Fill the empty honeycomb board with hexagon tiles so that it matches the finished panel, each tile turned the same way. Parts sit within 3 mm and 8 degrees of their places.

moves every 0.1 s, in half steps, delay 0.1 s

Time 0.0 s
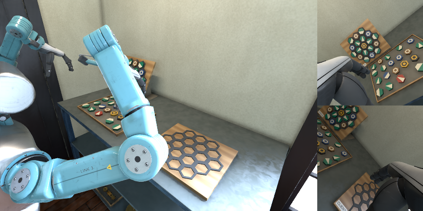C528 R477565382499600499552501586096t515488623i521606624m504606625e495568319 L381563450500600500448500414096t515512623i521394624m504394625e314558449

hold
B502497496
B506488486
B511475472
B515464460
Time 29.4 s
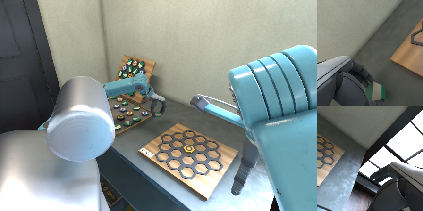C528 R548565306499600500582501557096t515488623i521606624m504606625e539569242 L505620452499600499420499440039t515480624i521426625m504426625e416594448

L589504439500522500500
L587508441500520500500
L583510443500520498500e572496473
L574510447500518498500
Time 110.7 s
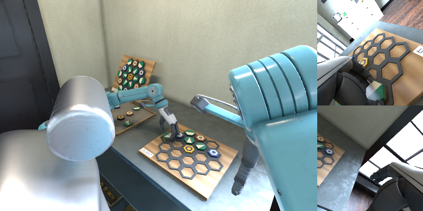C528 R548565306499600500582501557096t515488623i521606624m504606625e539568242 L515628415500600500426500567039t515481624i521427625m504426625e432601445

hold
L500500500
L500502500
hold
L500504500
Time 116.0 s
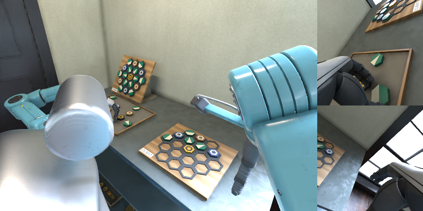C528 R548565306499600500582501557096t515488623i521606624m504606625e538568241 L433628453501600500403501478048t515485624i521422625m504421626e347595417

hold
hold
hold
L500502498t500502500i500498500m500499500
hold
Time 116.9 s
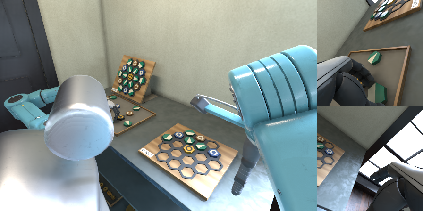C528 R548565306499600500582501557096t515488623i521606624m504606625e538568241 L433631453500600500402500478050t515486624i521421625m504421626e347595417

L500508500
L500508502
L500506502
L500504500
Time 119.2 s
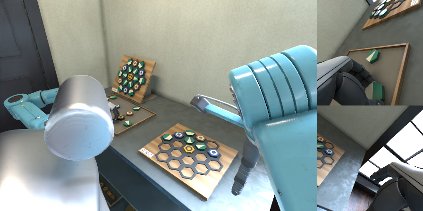C528 R548565306499600500582501557096t515488623i521606624m504606625e538568241 L433633453500600500403500478039t515480625i521426626m504426626e347595417

L500470500
L506470494
L516474486
L526480474
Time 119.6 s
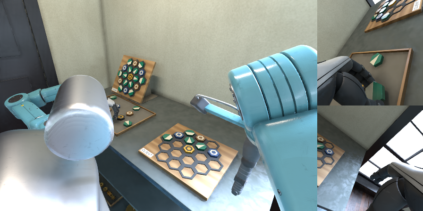C528 R548565306499600500582501557096t515488623i521606624m504606625e538568241 L434627452500600500403500478039t515480625i521426626m504426626e348594418

L536486466500498500500e516504518
L550490454
L562490447500498500500
L571488437
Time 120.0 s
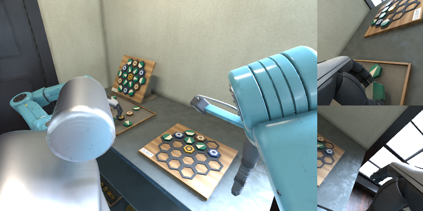C528 R548565306499600499582501557096t515488623i521606624m504606625e539569242 L441624445499600500403499477039t515480625i521426626m504426626e352594422

L577490431500498498500
L581494429
L583494427498498500500
L581496427498498500500e617506565
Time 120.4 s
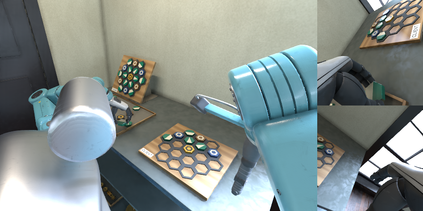C528 R548565306499600500582501557096t515488623i521606624m504606625e539569242 L458622431500600501403500476039t515480625i521426626m504426626e365595435

L581496431500498498500
L579496429500498498500e636498541
L581498427
L581496429500498500500
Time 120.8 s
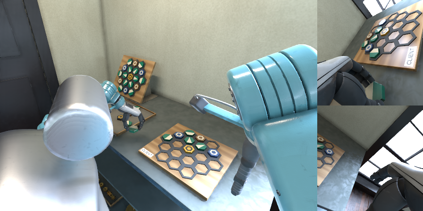C528 R548565306499600500583501557096t515488623i521606624m504606625e539569242 L475621415500600500403500474039t515480625i521426626m504426626e393596447

L579492425
L581496427500498498500
L585502431500498500500
L583502431500498500500
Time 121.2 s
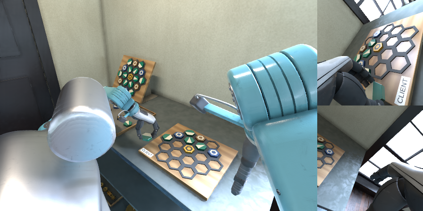C528 R548565306499600500582501557096t515488623i521606624m504606625e539569242 L490620402500600500404500473039t515480625i521426626m504426626e424594447

L581502429500498498500t500487497i500508498e606484453
L579502427500498498500
L577500429500498498500
L573502433500498498500
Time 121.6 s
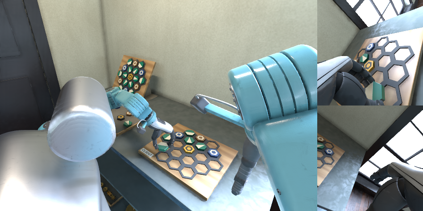C528 R548565306499600499582501557096t515488623i521606624m504606625e539569242 L508620387500600500404500471039t515480624i521426625m504426626e448591438

L567504439
L556506446
L550508454498498498500
L540508464e530494462
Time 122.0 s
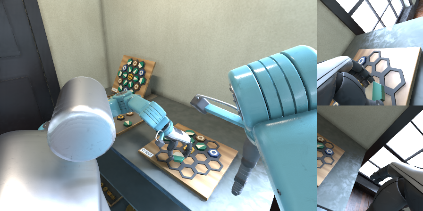C528 R548565306499600499582501557096t515488623i521606624m504606625e539569242 L523621373500600500405500470039t515480624i521426625m504426626e464590425

L530510472
L518514480
L510520488
L506520496
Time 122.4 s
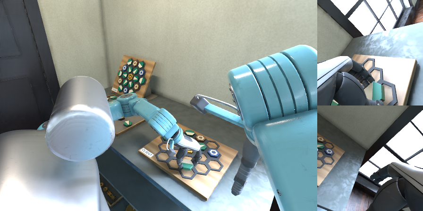C528 R548565306499600500582501557096t515488623i521606624m504606625e539568242 L531624365500600500405500469039t515480624i521426625m504426626e469590419

L502518498
L500514500
L500510500
L500506500
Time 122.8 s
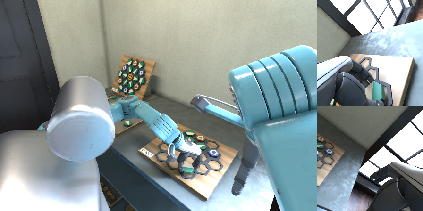C528 R548565306499600500582501557096t515488623i521606624m504606625e539569242 L532627364500600500405500469039t515480624i521426625m504426626e470592418

hold
hold
hold
L500500500502498502500
hold
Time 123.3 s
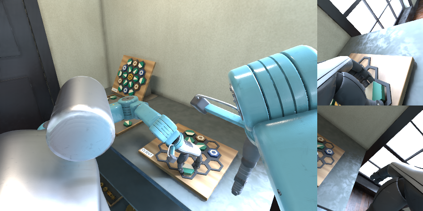C528 R548565306499600500582501557096t515488623i521606624m504606625e539569242 L532628364501600500405500469039t515480624i521426625m504426626e470593418

L500502498500498500500
L500504498
L500506498
L500506500
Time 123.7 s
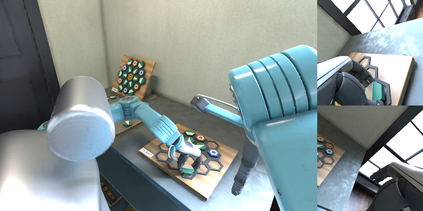C528 R548565306499600500582501557096t515488623i521606624m504606625e539569242 L532629364500600500405500468039t515480624i521426625m504426626e470593418

L500504500
L500502500
hold
L500502500
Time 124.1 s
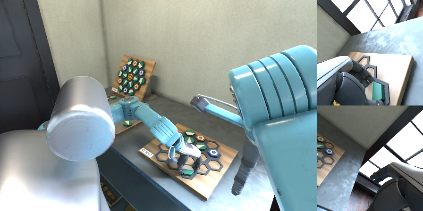C528 R548565306499600500582501557096t515488623i521606624m504606625e539569242 L532630364500600500405500468039t515480624i521426625m504426626e470593418

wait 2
Lt501490499i500506499m500504499
Lt500497500i500502500m500501500
Lt500501500i500499500m500499500
Lt500501500i500499500m500499500
Lt500502500i500498500m500498500
Lt500502500i500498500m500497500
Lt500503500i500497500m500497500
Lt500502500i500498500m500497500
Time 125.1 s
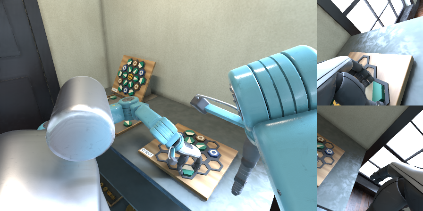C528 R548565306499600500582501557096t515488623i521606624m504606625e539569242 L532630364500600500405500468043t515483624i521424625m504424626e470593418

Li500499500
Lm500498500
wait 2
L500494500
L500488500
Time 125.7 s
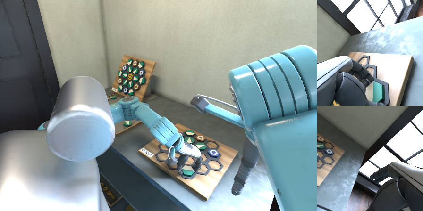C528 R548565306499600500582501557096t515488623i521606624m504606625e539569242 L532630364500600500405500468048t515485624i521422625m504420625e470593418

L500480500m500501500
L500474502
L500476510500498500500
L498482520500494500500
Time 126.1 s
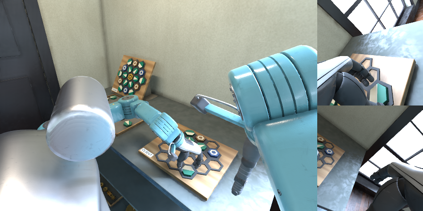C528 R548565306499600500582501557096t515488623i521606624m504606625e539569242 L532625364500600500405500468048t515485624i521422625m504421625e470592418

L494490536500490500500
L492494550500488500500
L489494568500484500500e470494536
L485496582500480500500
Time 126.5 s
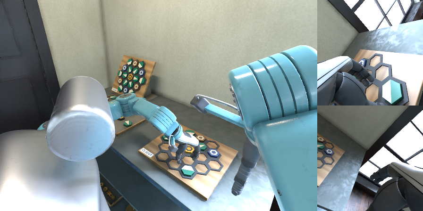C528 R548565306499600500582501557096t515488623i521606624m504606625e539569242 L531623373500600500408500460048t515485624i521422625m504421625e467591421

L481496594500476500500
L477498602500474502500
L475498606500472502500
L473500606502472500500e444500542
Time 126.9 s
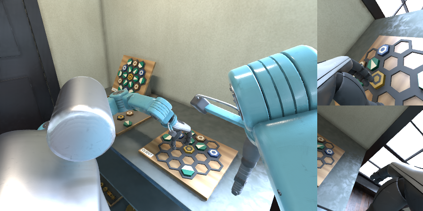C528 R548565306499600500582501557096t515488623i521606624m504606625e539569242 L526622394500600500417500444048t515485624i521422625m504421625e458591431

L471498602502472500500
L469494598500474500500
L467494596500474500500
L465496594502472500500
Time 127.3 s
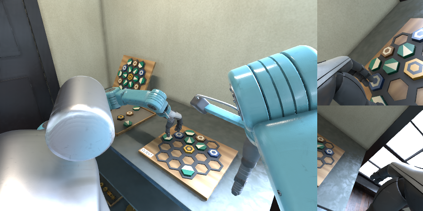C528 R548565306499600500582501557096t515488623i521606624m504606625e539568242 L521622413500600500428500431048t515485624i521422625m504421625e446592439

L465496590502472500500e454496522
L463496588500472502500
L461498586500472502500
L459498584500474500500
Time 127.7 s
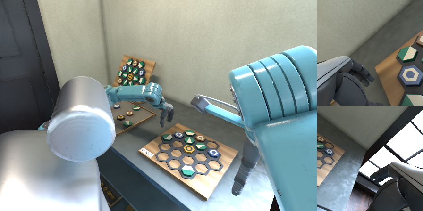C528 R548565306499600500582501557096t515488623i521606624m504606625e539569242 L512621435500600500446500416048t515485624i521422625m504421625e436592444

L459500582502474500500
L457500582502472500500e460498510
L455500578500472500500
L451502576500474500500
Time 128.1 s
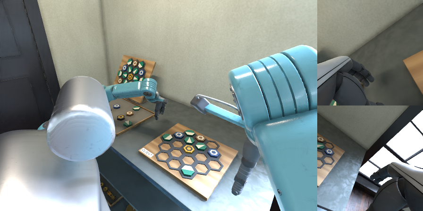C528 R548565306499600500582501557096t515488623i521606624m504606625e539568242 L503621453500600500464500407048t515485624i521422625m504421625e426592447

L449506574500474500500
L445504570502472500500
L443502570502472500500e464498504
L445504572500472500500
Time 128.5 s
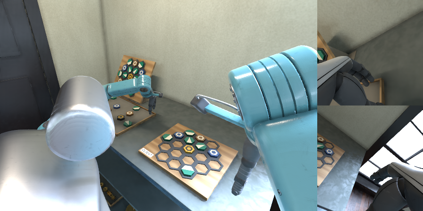C528 R548565306499600500582501557096t515488623i521606624m504606625e539568242 L491622468500600500484500401048t515485624i521422625m504421625e418594448

L445504570500472500500
L445504566500474502500
L447504558500476500500
L450504550502476500500
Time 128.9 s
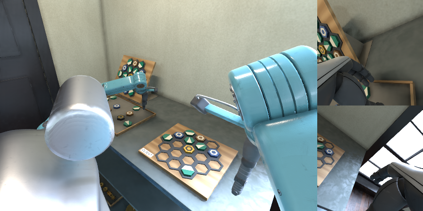C528 R548565306499600500582501557096t515488623i521606624m504606625e539568242 L480622483500600499504499400048t515485624i521422625m504421625e411594449

L456504544502480500500
L462504538500482500500
L470506528500486500500
L476508522500490500500
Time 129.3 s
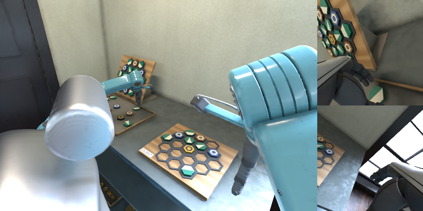C528 R548565306499600500582501557096t515488623i521606624m504606625e539568242 L471623491500600500517500401048t515485624i521422625m504421625e407595449

L482512514500494500500e488498500
L490516508
L496516504
L498518502
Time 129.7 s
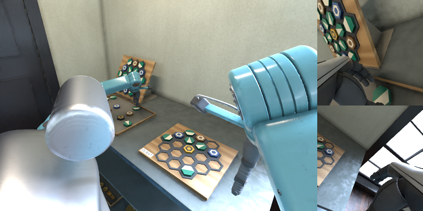C528 R548565306499600500582501557096t515488623i521606624m504606625e539568242 L467626494500600499522499402048t515485624i521422625m504421625e405595449

L498516500
L498512500
hold
hold
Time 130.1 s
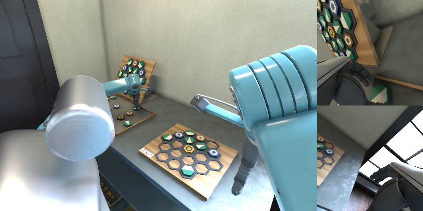C528 R548565306499600500582501557096t515488623i521606624m504606625e539568242 L467629495500600500522500402048t515485624i521422625m504421625e404596449

hold
L502502500t501501500i500498500m500499500
L502504500502498500500
L500506500t500501500
L500508498t500501500
L500510498
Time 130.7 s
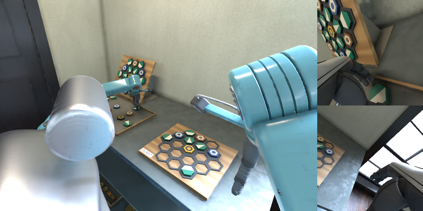C528 R548565306499600500582501557096t515488623i521606624m504606625e539568242 L467630495500600500523500403050t515486624i521420625m504420625e404596449

L500510500
L500510500
L500510500
L500508500
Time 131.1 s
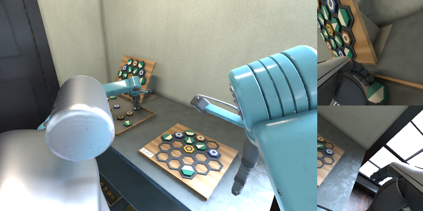C528 R548565306499600500582501557096t515488623i521606624m504606625e539568242 L467632494500600500523500403051t515486624i521420625m504420625e403597449

hold
L500502500
hold
hold
hold
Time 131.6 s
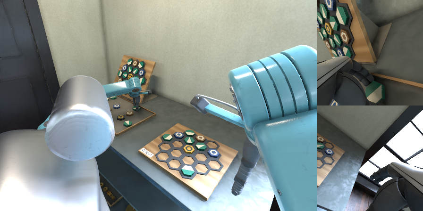C528 R548565306499600500582501557096t515488623i521606624m504606625e539568242 L467633494500600500523500403051t515486624i521420625m504420625e403598449

Lt500495500i500505500m500505500
hold
Lt500495500i500505500m500505500
Lt500496500i500505500m500505500
Lt500501500i500505500m500501500
Lt500496499i500502499m500501499
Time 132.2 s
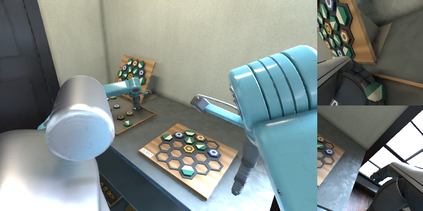C528 R548565306499600500582501557096t515488623i521606624m504606625e539568242 L467633494500600500523500403041t515482625i521426626m504426626e403598449

Lt500490498i500504499m500502499
Lt501485498i500506499m500504499
Lt501487498i500507499
Lt501487498i499509499m500506499
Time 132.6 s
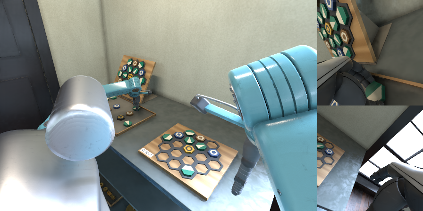C528 R548565306499600500582501557096t515488623i521606624m504606625e539568242 L467633494500600500523500403040t515481624i521426625m504426625e403598449

hold
hold
hold
L500494500
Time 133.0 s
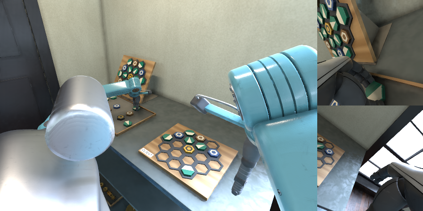C528 R548565306499600500582501557096t515488623i521606624m504606625e539568242 L467633494500600501523500403039t515481624i521426626m504426626e403598449

L500486500
L500476500
L502470500
L508470494500504502500
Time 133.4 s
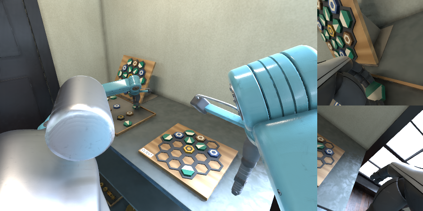C528 R548565306499600500582501557096t515488623i521606624m504606625e539568242 L467630494500600501523500403039t515481624i521427626m504426626e404597449

L516474486500506502500
L526480476500512500500
L536486466500516500500
L548488454500522500500e520490500
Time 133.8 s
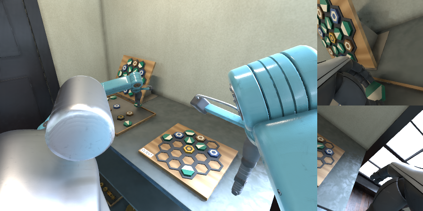C528 R548565306499600500582501557096t515488623i521606624m504606625e539568242 L471624491500600501516501401039t515481624i521427626m504426626e406595449

L560490445498526500500
L571490437498530500500
L579494429500532500500
L583494425500534500500e548492494
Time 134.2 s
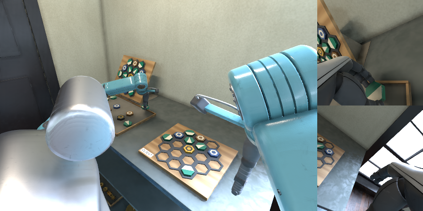C528 R548565306499600500582501557096t515488623i521606624m504606625e539568242 L485622478499600500496500400039t515481624i521427626m504426626e412594449

L585496425500534500500
L585496425500534498500
L585498425498536498500
L585492427498536500500e562490485
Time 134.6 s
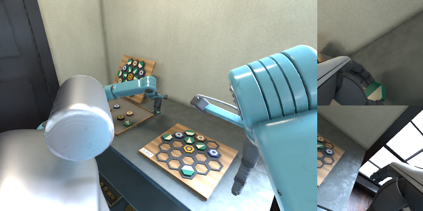C528 R548565306499600500582501557096t515488623i521606624m504606625e539568241 L503622462500600501471501404039t515481624i521427626m504426626e424593447

L585490427500534500500
L583490427500534500500
L581490427500534500500
L579496429500534498500
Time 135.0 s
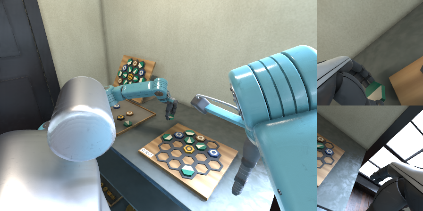C528 R548565306499600500582501557096t515488623i521606624m504606625e539569242 L521620446499600500447500415039t515481624i521427626m504426626e438591443

L579502429500534498500e556494468
L579504429500534498500
L579502427500534498500
L579504427500534500500
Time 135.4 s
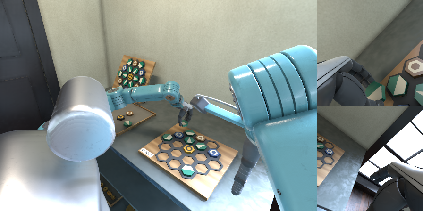C528 R548565306499600499582501557096t515488623i521606624m504606625e539569242 L539620431500600501428500431039t515481624i521427626m504426626e451590436

L579506429500534500500
L577506433498534498500e552496446
L571504441498530498500
L560502449500526498500
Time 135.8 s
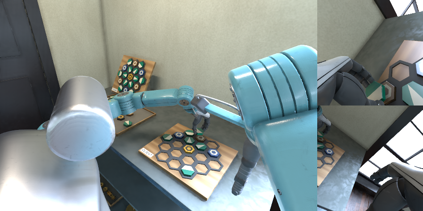C528 R548565306499600499582501557096t515488623i521606624m504606625e539568242 L555621416499600500413499451039t515481624i521427626m504426626e464590425

L550508454500522498500
L538510464500516498500
L528510474500512500500
L520514484500508500500
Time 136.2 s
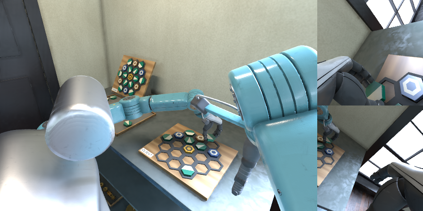C528 R548565306499600499582501557096t515488623i521606624m504606625e539568242 L565623407500600500406500465039t515481624i521427626m504426626e472590414

L512518490500504498500t500487498i500509498
L506520496502502498500
L500520500
L500516500
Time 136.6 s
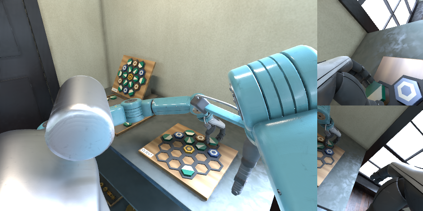C528 R548565306499600500582501557096t515488623i521606624m504606625e539568242 L568626405500600501405500468039t515481624i521427625m504427625e474592411

L500508502
hold
L500500500
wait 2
L500500500
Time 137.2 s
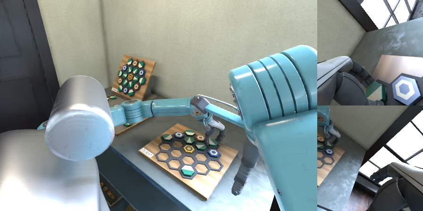C528 R548565306499600500582501557096t515488623i521606624m504606625e539568242 L568628405500600501405500468039t515481624i521427625m504427625e474593411

L500502502
L502504502498500500500
L502504500
L500504498
L500504500
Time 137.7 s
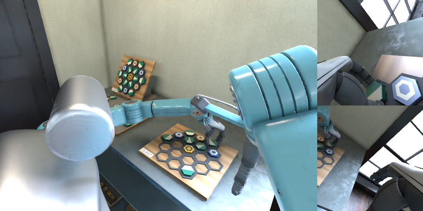C528 R548565306499600500582501557096t515488623i521606624m504606625e539568242 L568629405500600500405500468039t515481624i521427625m504427625e474594411

L500504502
L500504500
hold
L500502500
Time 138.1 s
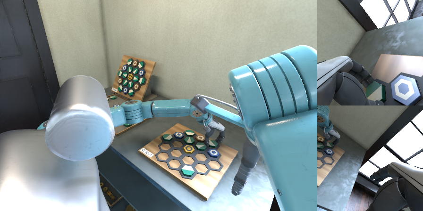C528 R548565306499600500582501557096t515488623i521606624m504606625e539568242 L568630405500600500405500468039t515481624i521427625m504427625e474594411

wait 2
Lt501490498i500506499m500504499
Lt500497500i500502500m500501500
Lt500501500i500499500m500499500
Lt500501500i500499500m500498500
Lt500501500i500498500m500498500
Lt500502500i500497500m500497500
hold
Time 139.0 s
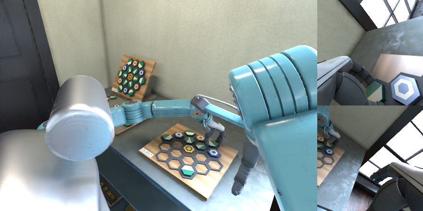C528 R548565306499600500582501557096t515488623i521606624m504606625e539568242 L568630405500600500405500468043t515483625i521426626m504425625e474595411

Lt500501500
hold
hold
L500494500
L500488500
